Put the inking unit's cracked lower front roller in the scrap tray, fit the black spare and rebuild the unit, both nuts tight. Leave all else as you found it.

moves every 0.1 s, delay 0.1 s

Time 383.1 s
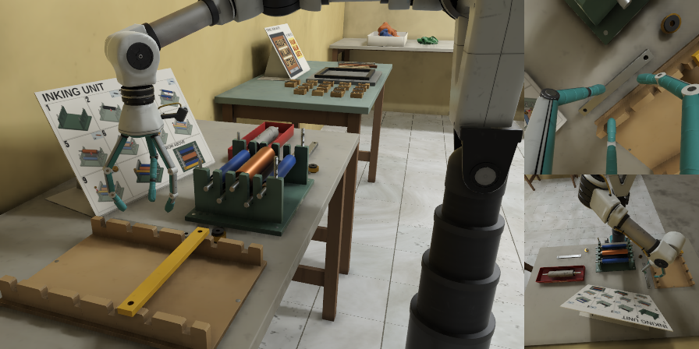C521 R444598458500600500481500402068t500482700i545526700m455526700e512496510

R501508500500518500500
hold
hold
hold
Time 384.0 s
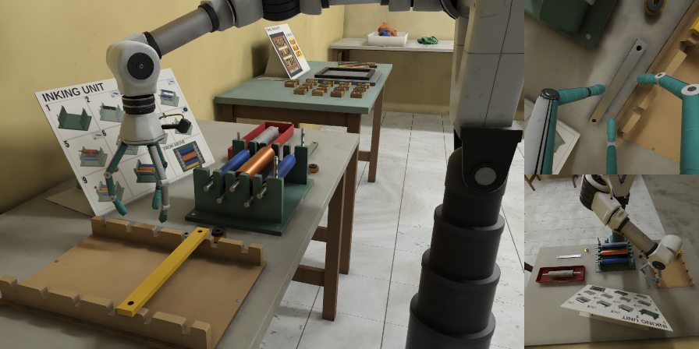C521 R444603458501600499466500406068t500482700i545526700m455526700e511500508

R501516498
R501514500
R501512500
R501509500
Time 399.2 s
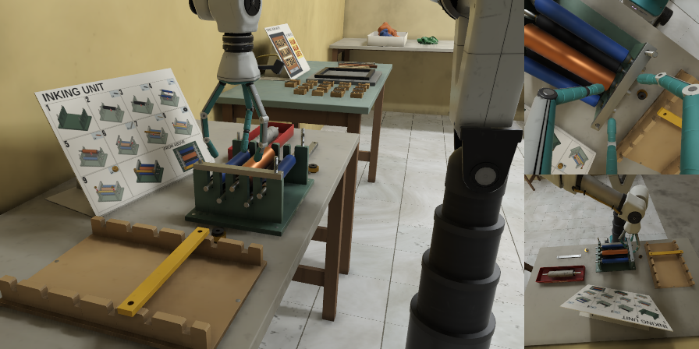C521 R491574476500600500474500403070t500480699i545526699m455526700e535468548

R516486548500480500500
R519492551500478500500
R521496552501477500500
R522497553501477499500e546507537
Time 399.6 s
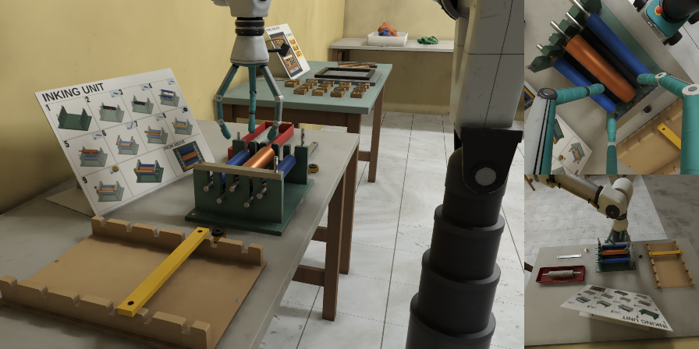C521 R497570494500600499499499400070t500480699i545526699m455526700e551470563

R522497553501478499500e548508534
R522497554501478499500e551510532
R523498553501478500500e554514530
R524498553501477500500e555515527
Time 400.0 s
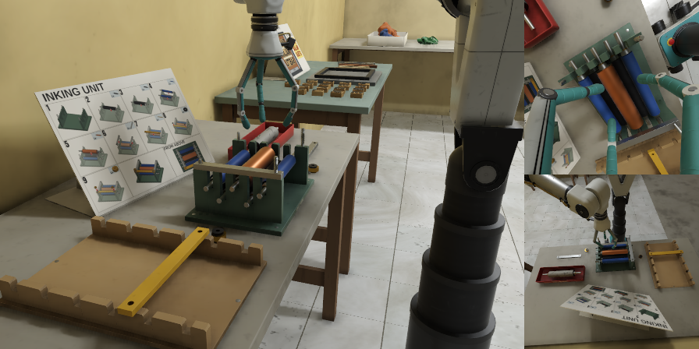C521 R506569516500600499531499405070t500480699i545526699m455526700e569473575

R525500553501478500500e555517523
R525503553501478500500e556519520
R524508552501479500500e554526517
R524510551501479500500e552530513
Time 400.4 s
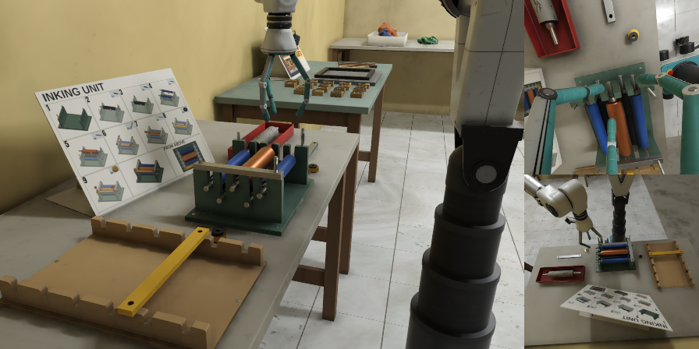C521 R514570533500600500553500415070t500480699i545526699m455526700e589480583

R524512551501479499500e550528510
R524513551501479499500e547524506
R524513551501480500500e546521503
R525515551501480500500e544520501
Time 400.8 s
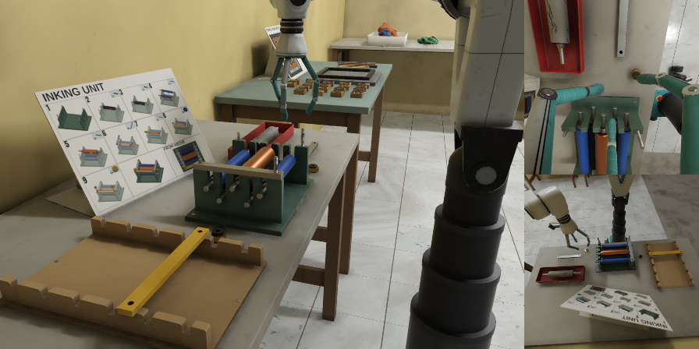C521 R523575552501600500573499432070t500480699i545526699m455526700e607489585

R524518548501480500500
R521522544501481500500
R516528535501484500500
R512533526501487500500
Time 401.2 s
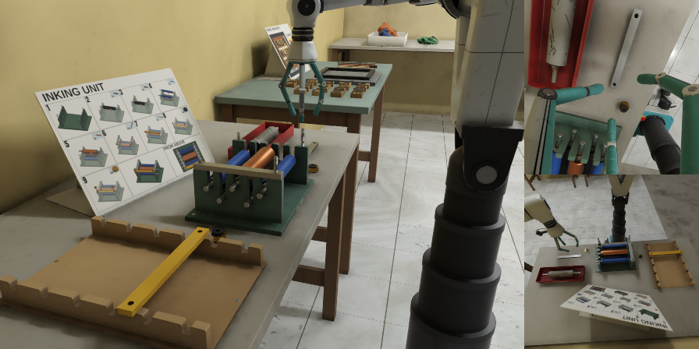C521 R531582570500600500587500451070t500480699i545526699m455526700e619495585

R509535518500489500500
R506533514500491500500
R506529512501493500500
R506523509501495500500
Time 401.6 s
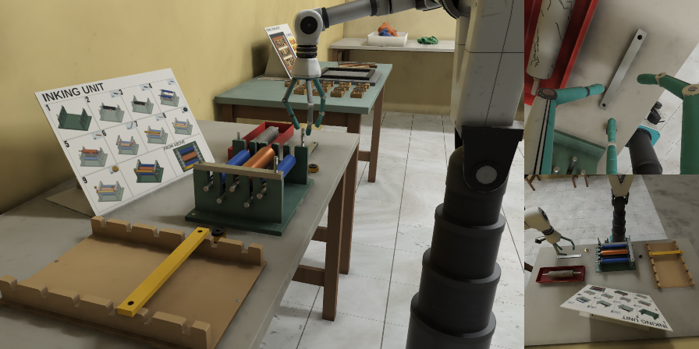C521 R534595577501600500593499463070t500480699i545526699m455526700e619497585

R505516506501496500500
R503511503
R502506500
hold
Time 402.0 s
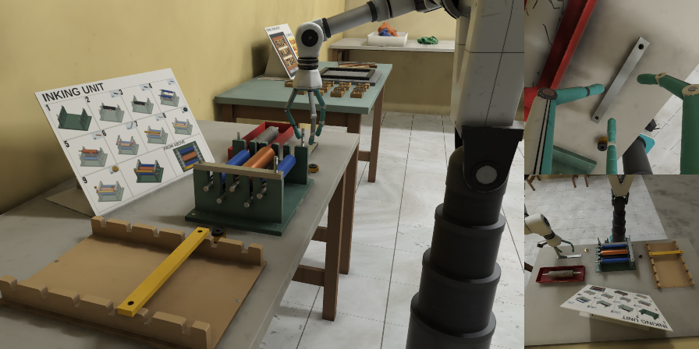C521 R536601580501600501595499468070t500480699i545526699m455526700e619497585

R501499499500500501500
hold
hold
hold
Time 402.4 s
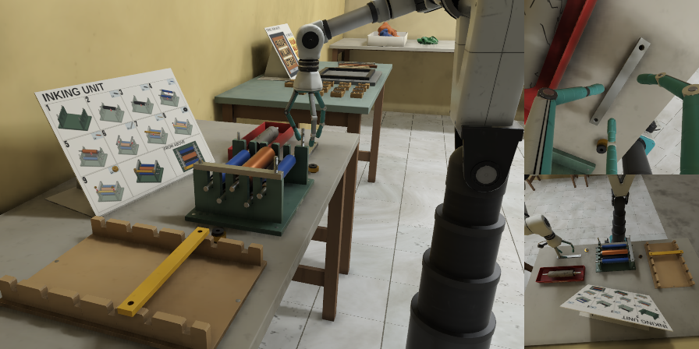C521 R536602580500600501595500468070t500480699i545526699m455526700e619497585

hold
R502501498
R503505498
R504510498
R505513499
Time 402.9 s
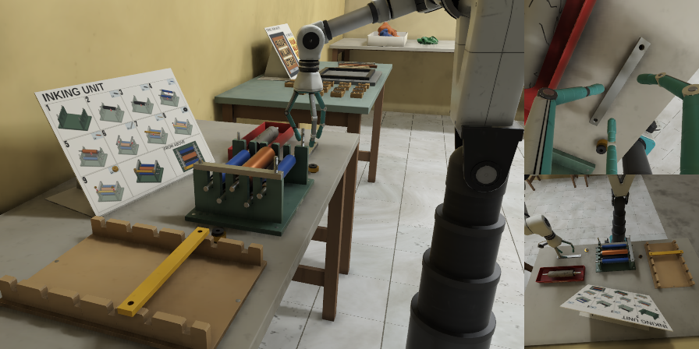C521 R536603580500600501595500468070t500480699i545526699m455526700e619498585

R504514499
R503513499
R501512499
R501511498
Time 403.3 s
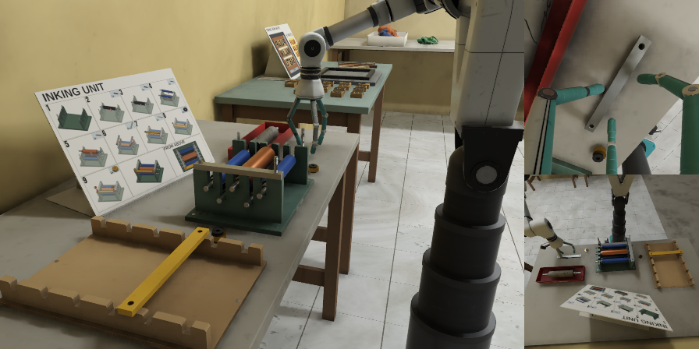C521 R537608580500600501595500468070t500480699i545526699m455526700e618498585

R501508498
R502505498
hold
hold
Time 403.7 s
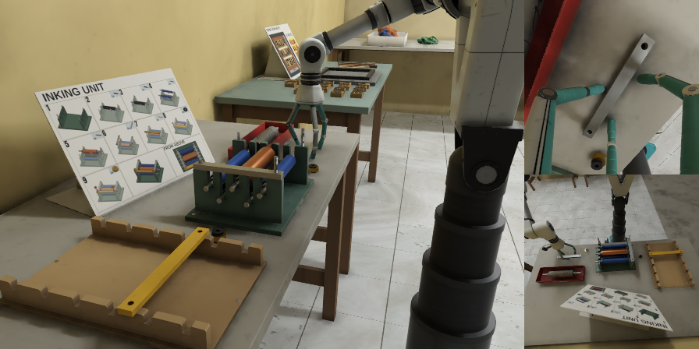C521 R537612580500600501595500468070t500480699i545526699m455526700e617498585

hold
Rt500507501i490494500m510494500
Rt500515496i487492500m514492500
Rt500516495i488493500m513492500
Rt500517494i490494500m510494500
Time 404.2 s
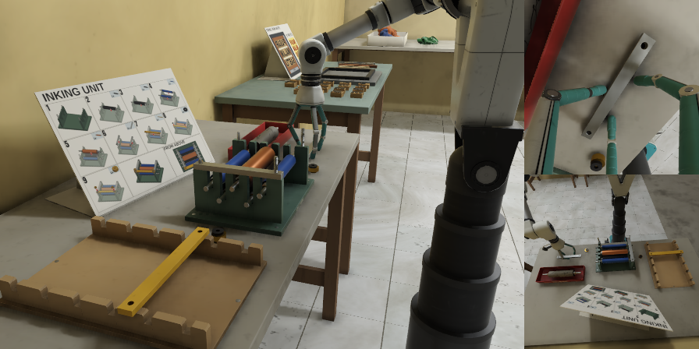C521 R537612580500600501595500468048t500489698i534520699m466520700e617498585

Rt500517493i490493500m510493499
Rt500517493i489491499m513489498
Ri489487498m512486497
Ri489483497m511483497
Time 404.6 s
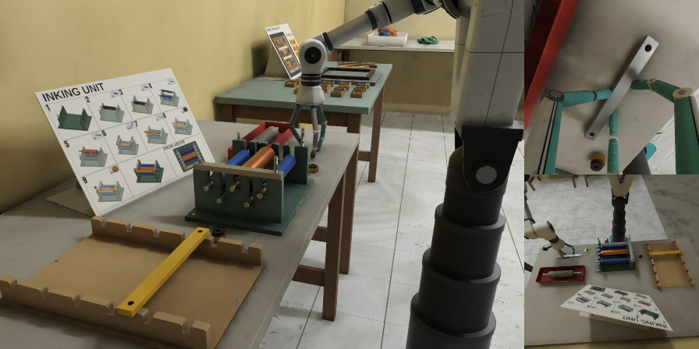C521 R538612580500600501595500468040t500494696i530521701m470521701e617498585

Ri490481497m509480497
Ri491480497
hold
hold
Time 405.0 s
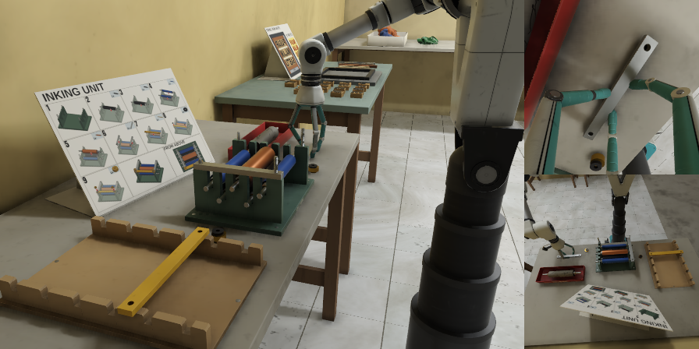C521 R538612580501600501595500468040t500491697i530518701m470518701e617498585

hold
hold
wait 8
R500497498
R500495498
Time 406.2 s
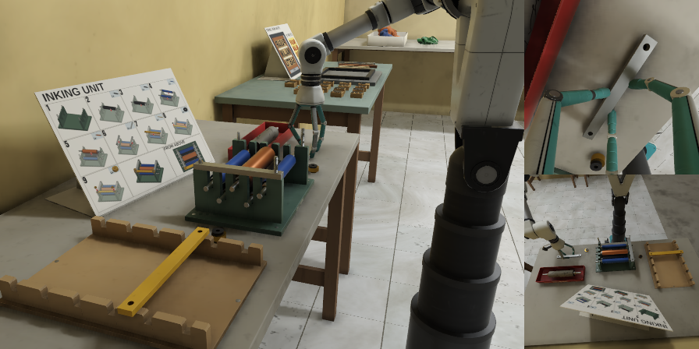C521 R538612580500600501595500468040t500491697i530518701m470518701e617498585

R500491498
R501488499
R500484499
R500481499
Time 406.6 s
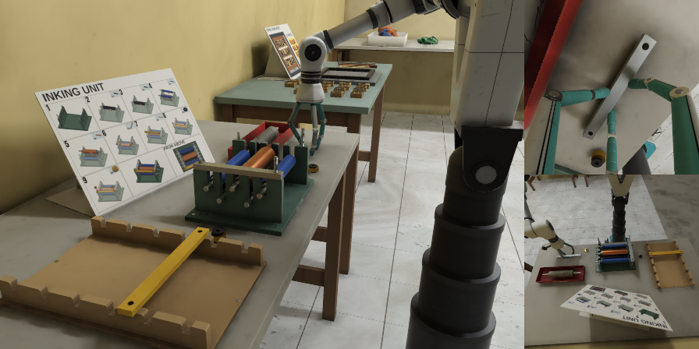C521 R538609580500600501595500468039t500490697i530517701m470518701e619498585

R499478499
R500478498
R501479498
R501482497
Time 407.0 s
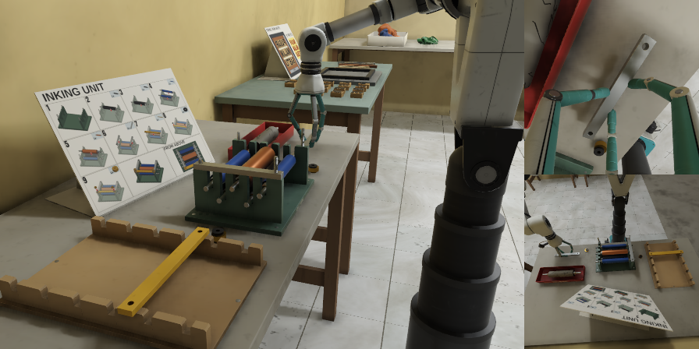C521 R537602580500600501595500468039t500490697i530517701m471517701e621498584

R501487498
hold
hold
hold
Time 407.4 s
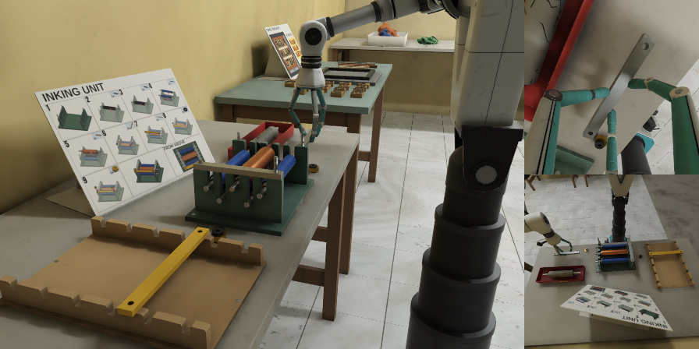C521 R537599579500600501595500468039t500490697i530517701m471517701e622498584

R500494497500502499500
R499489496500504500500
R498483495500507500500
R498478495500510500500
R498472492500514500500
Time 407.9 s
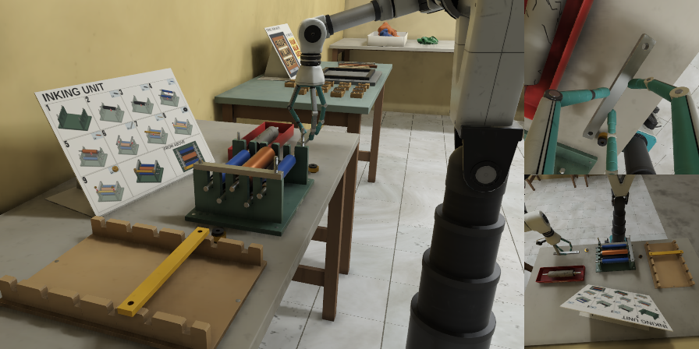C521 R537595578501600500592500461039t500490697i530517701m471517701e622498584

R497467489500516500500
R496462486500519500500
R495460485500520500500
R492465483500522500500
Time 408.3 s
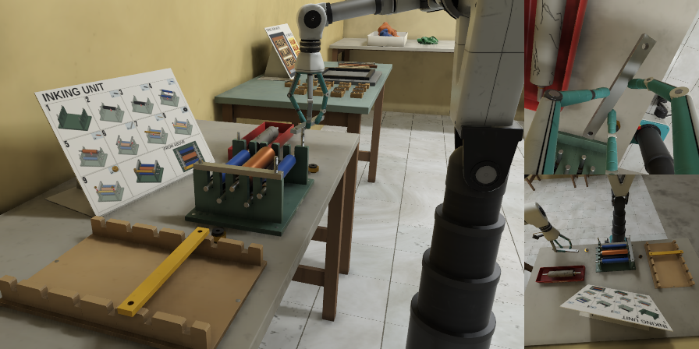C521 R535585575500600500583500444039t500490697i530517701m471517701e623497584

R489471479500522500500
R487479474500522499500
R485483471500522499500
R485486470500522500500
